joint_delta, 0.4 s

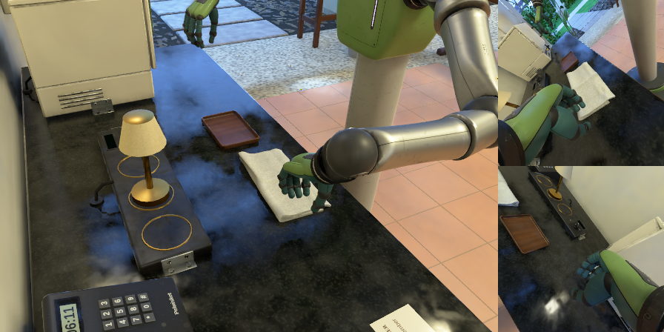R joints 68 72 -68 126 67 -63 31, 472 -243 171, -1 0 -100, 90 43 -1, 31, tips 15 24 124, 21 69 125, 4 70 125, -12 69 121, -28 72 109. L joints 37 54 -23 72 98 -100 -88, 499 414 75, 0 -8 -100, 6 100 -8, 30, tips 15 -24 124, 21 -70 125, 4 -70 125, -12 -70 122, -27 -72 109. Camera 869 924 600, -34 -73 -59, -91 42 1

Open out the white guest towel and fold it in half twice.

R500499500501499499501501t500500500i500500500m500500500l500500500 L346553572644533625545499t500500500i500500500m500500500r500500500
